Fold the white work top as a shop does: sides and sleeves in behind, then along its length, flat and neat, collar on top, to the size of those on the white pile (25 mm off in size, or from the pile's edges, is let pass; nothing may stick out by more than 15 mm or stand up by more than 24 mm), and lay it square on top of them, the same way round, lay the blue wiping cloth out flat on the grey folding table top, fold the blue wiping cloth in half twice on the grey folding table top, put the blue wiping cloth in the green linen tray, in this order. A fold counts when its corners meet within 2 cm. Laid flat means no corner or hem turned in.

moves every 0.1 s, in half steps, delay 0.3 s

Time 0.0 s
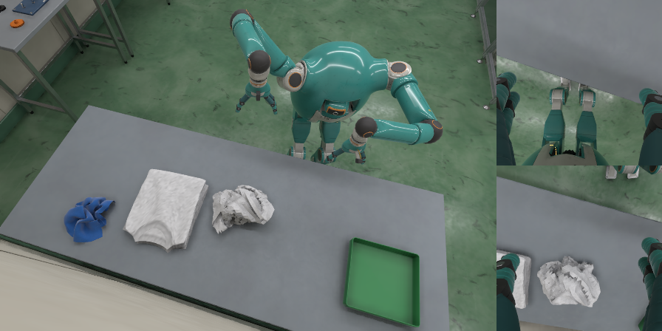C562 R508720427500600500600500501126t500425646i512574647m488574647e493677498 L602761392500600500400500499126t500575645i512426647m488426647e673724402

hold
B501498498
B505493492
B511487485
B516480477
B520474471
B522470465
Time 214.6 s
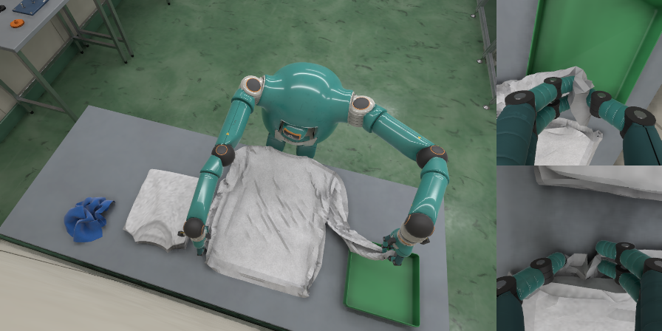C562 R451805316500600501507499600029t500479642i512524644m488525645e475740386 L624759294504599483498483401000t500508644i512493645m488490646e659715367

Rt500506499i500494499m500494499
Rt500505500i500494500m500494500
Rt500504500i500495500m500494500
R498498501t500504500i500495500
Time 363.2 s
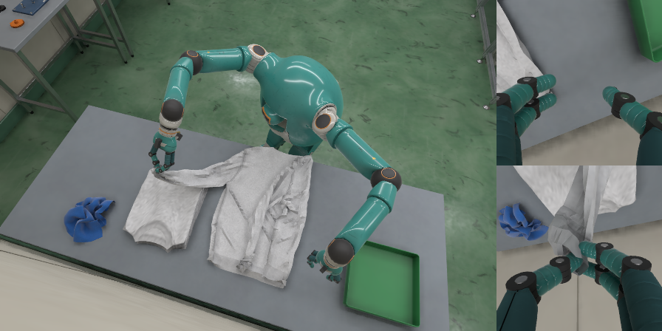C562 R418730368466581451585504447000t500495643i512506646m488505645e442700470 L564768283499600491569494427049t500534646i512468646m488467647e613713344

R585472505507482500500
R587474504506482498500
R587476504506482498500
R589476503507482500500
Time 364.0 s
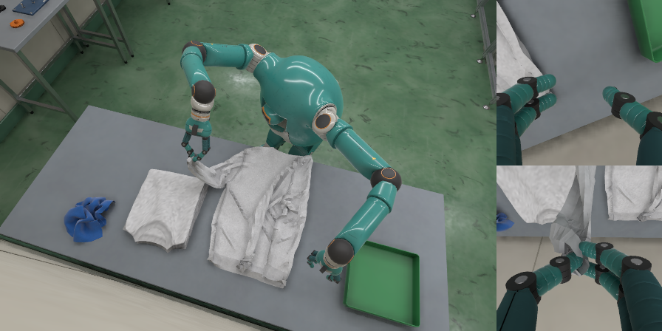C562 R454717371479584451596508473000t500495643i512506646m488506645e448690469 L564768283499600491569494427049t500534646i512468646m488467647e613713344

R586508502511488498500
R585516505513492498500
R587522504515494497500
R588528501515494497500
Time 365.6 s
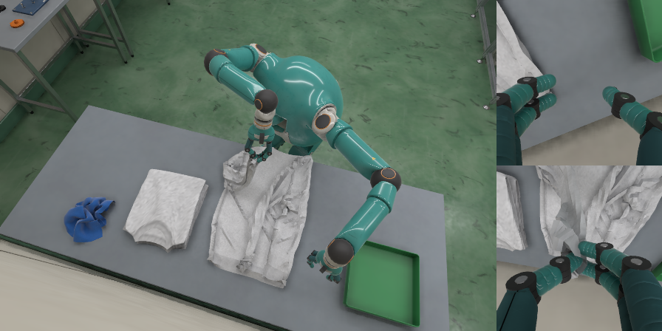C562 R507725374491595471600508496000t500495643i512506646m488506645e470685451 L564768283499600491568494427049t500534646i512468646m488467647e613713344

hold
hold
hold
hold
hold
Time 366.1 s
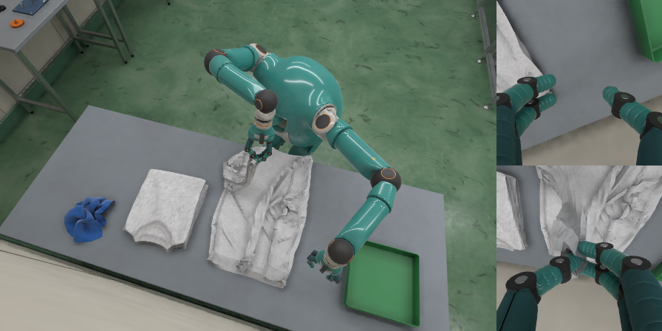C562 R507725374491595471600508496000t500495643i512506646m488506645e470685451 L564768282499600491569494427049t500534646i512468646m488467647e613713344

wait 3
R511510502502500499500
R526524502504500499500t500509495m500491496
R543540503508502497500
R553550503509502496500
R557554502511502495500
R558554504512502497500
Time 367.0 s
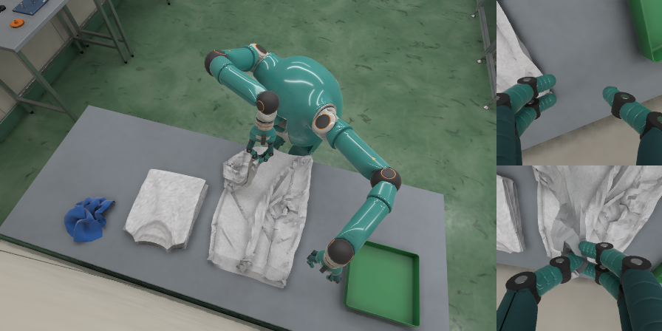C562 R510727375491596472600508496000t500495643i512506646m488506645e471686450 L564768283499600491569494427049t500534646i512468646m488467647e613713344

R557554505512502497500
R557556505509502496500
R555556506509502496500
R554556505511500495500
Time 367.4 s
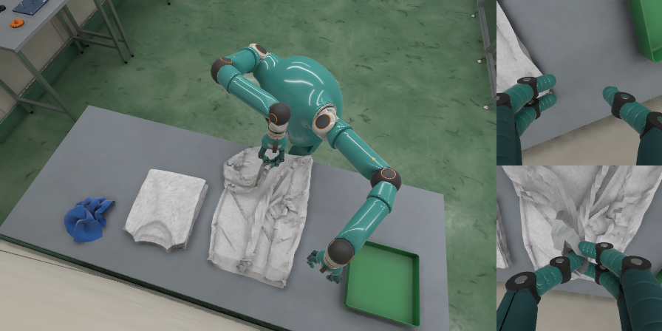C562 R522738376494598480600505495000t500495643i512506646m488506645e477690444 L564768282499600491569494427049t500534646i512468646m488467647e613713344

R554558505511502495500
R553560503509502496500
R549562505508502497500
R547564505505502497500
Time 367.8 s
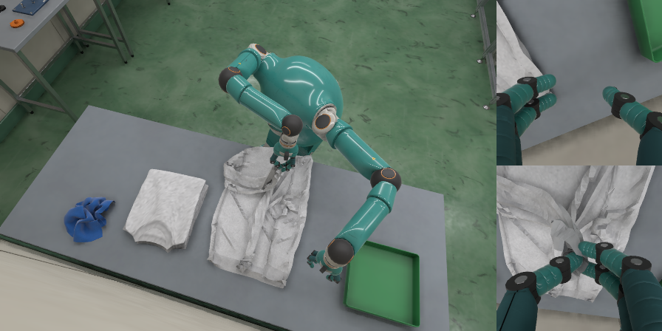C562 R534750377496599488600503494000t500495643i512506646m488506645e484695438 L564768283499600491569494427049t500534646i512468646m488467647e613713344

R544566504505504497500
R544566504506504498500
R544566504506504498500
R541564504505504497500
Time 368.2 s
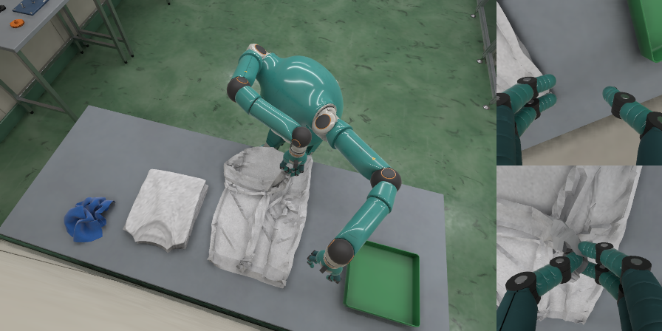C562 R545764378498600494600501492000t500495643i512506646m488506645e491702433 L564768282499600491569494427049t500534646i512468646m488467647e613713344

R534552504503502498500
R524536503502502499500
R514518503
hold
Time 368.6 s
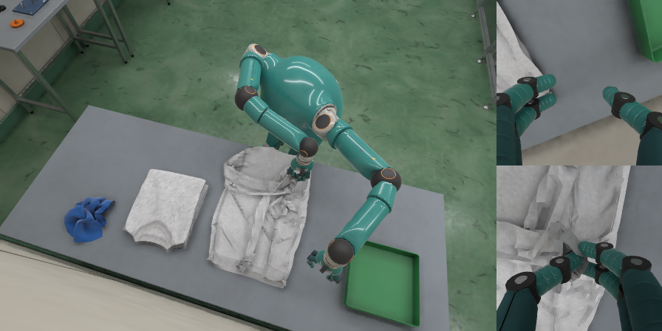C562 R554778379500600499599500489000t500495643i512506646m488506645e498710430 L564768282499600491569494427049t500534646i512468646m488467647e613713344

hold
hold
hold
R489484498
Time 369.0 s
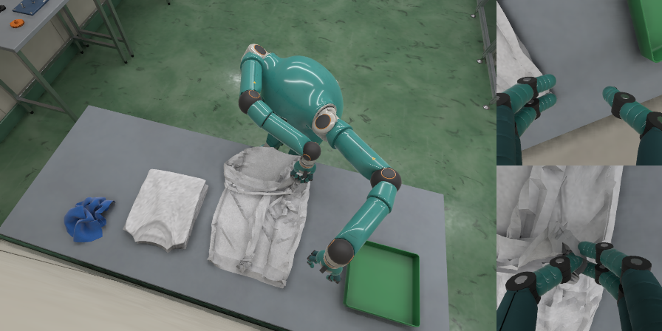C562 R558783380500600500599500488000t500495643i512506646m488506645e501713429 L564768283499600491568494427049t500534646i512468646m488467647e613713344

R479464497498498501500
R466442496497496502500
R458428495494496502500
R452422494494496502500
R453420495494496502500
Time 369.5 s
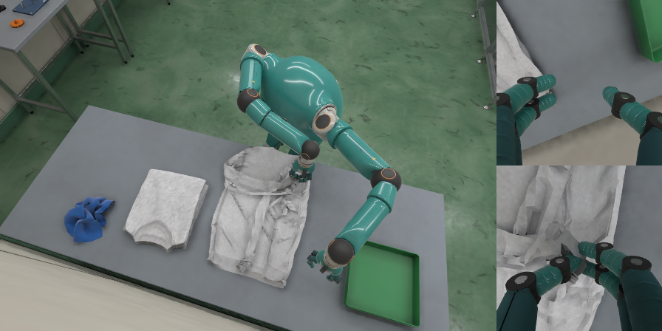C562 R555779380500600499599500489000t500495643i512506646m488506645e499711429 L564768282499600492569494427049t500534646i512468646m488467647e613713344

R451422495495496503500
R449424496493496504500
R443430495491498504500
R441432494488500503500
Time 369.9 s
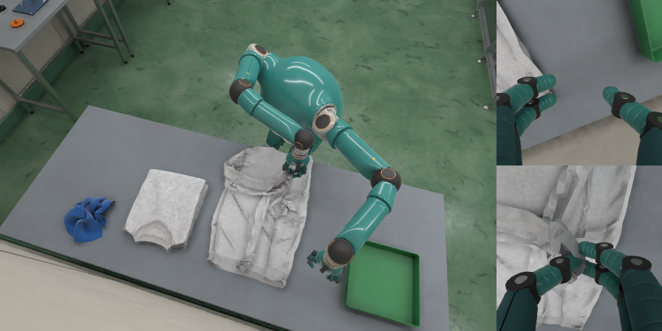C562 R545763378499600494600501492000t500495643i512506646m488506645e492702433 L564768282499600492569494427049t500534646i512468646m488467647e613713344

R435434493488502503500
R433436494488502503500
R432438495488502503500
R432438495487502506500
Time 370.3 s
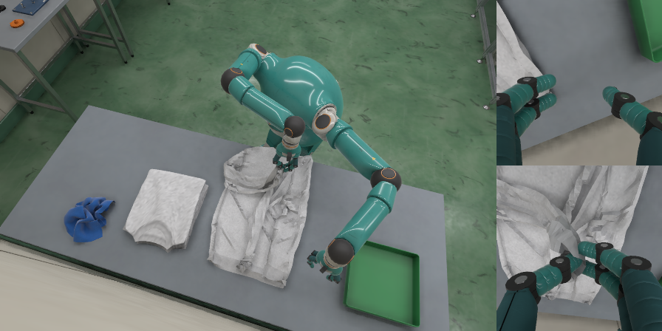C562 R534748377497599487600503493000t500495643i512506646m488506645e484694439 L564768282499600492569494427049t500534646i512468646m488467647e613713344

R430438496487500506500
R427442496486500505500
R425450495485504503500
R421456498487508502500
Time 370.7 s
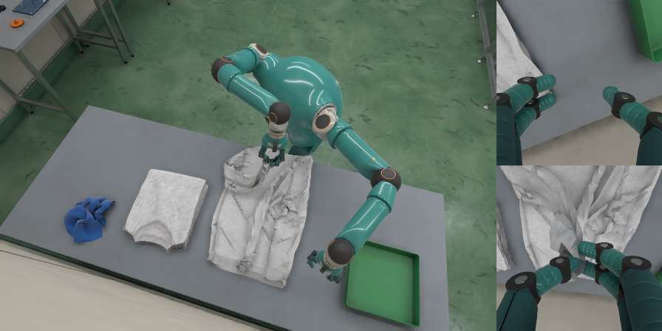C562 R519734375493597478600505491000t500495643i512506646m488506645e476688446 L564768282499600492568494427049t500534646i512468646m488467647e613713344

R418462497485508503500
R416468497484510501500
R413472496483510500500
R411472497483510500500
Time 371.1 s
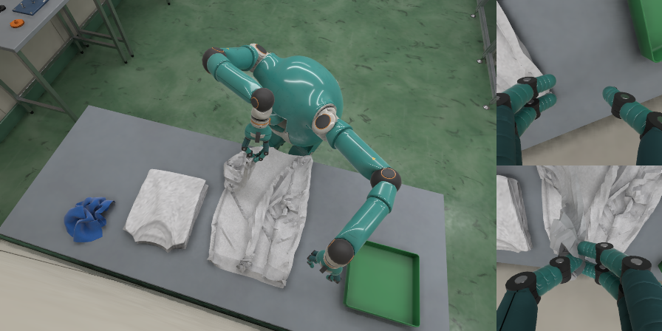C562 R502722374491594468599506488000t500495643i512506646m488505645e467684454 L564768283499600492569494427049t500534646i512468646m488467647e613713344

R412474499484510501500
R417474498484510501500
R431480498487508502500
R450486497491506501500
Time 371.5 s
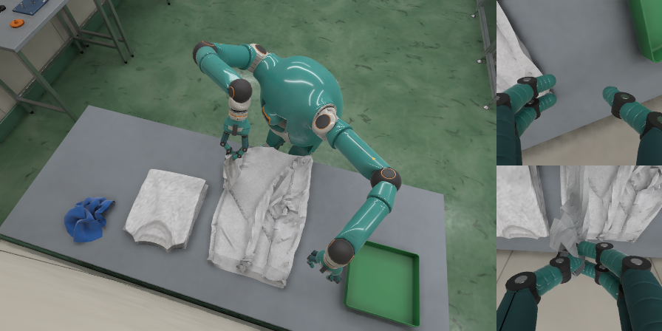C562 R484716373488590457598504481000t500495643i512506646m488505645e458684462 L564768282499600492568494427049t500534646i512468646m488467647e613713344

R474492498496504501500
hold
R500500500
hold
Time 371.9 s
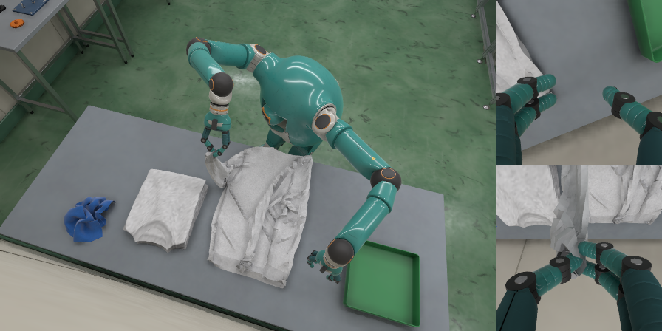C562 R469711373485585450597502475000t500495643i512506646m488505645e452686468 L564768283499600491569494427049t500534646i512468646m488467647e613713344

hold
hold
hold
hold
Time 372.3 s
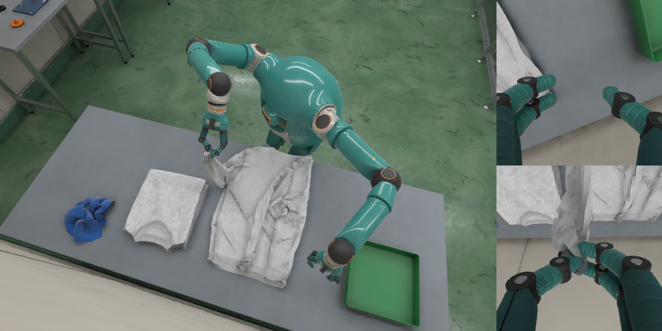C562 R468711372484585449597502474000t500495643i512506646m488505645e452686468 L564768282499600491569494427049t500534646i512468646m488467647e613713344

hold
hold
hold
hold
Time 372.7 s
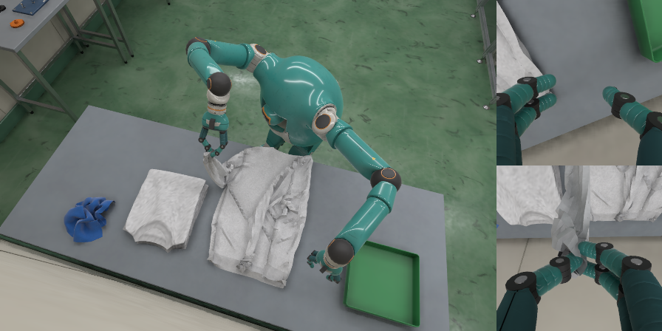C562 R468711372484585450596502474000t500495643i512506646m488505645e452686468 L564768282499600491569494427049t500534646i512468646m488467647e613713344

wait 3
L497500507500508500500
L494502516500516500500
L491502523502526499500
L487500528502534499500
L487500531502536499500
L488502532502536499500
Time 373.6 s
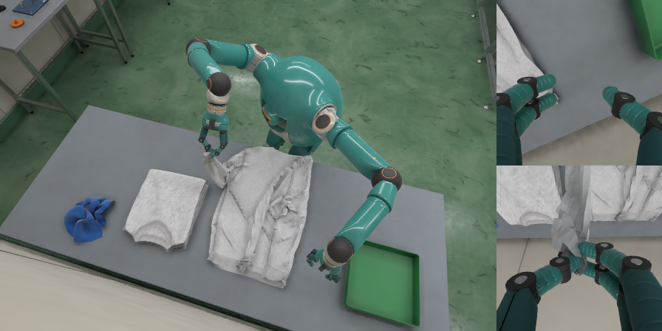C562 R468711372484585450597502474000t500495643i512506646m488505645e452686468 L563769284499600491564494424049t500534646i512468646m488467647e614713345

L488502532502536499500
L487502531503536498500
L487502531503536498500
L485504532502538499500
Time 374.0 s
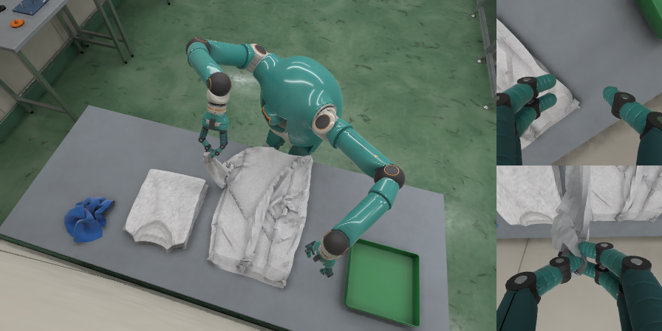C562 R468711372484585450597502474000t500495643i512506646m488505645e452686468 L561769290498600493542495410049t500534646i512468646m488467647e616711346

L487502531502538499500
L488502532503536498500
L488502532503536498500
L487502531502536499500
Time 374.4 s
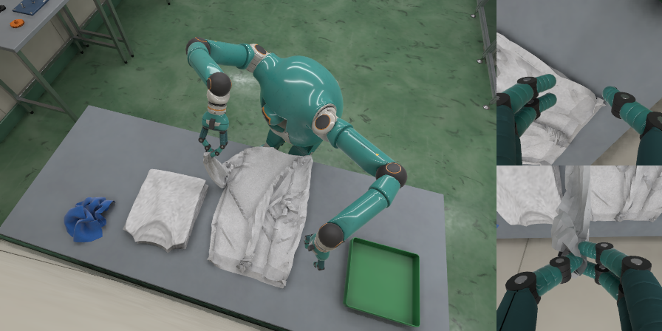C562 R468711372484585450597502474000t500495643i512506646m488505645e452686468 L558770297498600495516495401049t500534646i512468646m488467647e617710348

L487502531502536499500
L487502531502536499500
L485502532502536499500
L485502532503536498500
